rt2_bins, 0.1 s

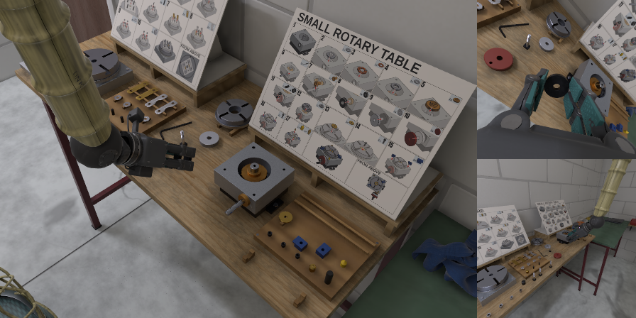R 604 -411 972, 72 -3 -69, 24 -93 29, 41. Base. Camera 181 -946 1650, 53 45 -71, 65 -76 0

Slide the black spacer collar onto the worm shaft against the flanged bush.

0 125 120 126 131 120 124 188 128 128 128
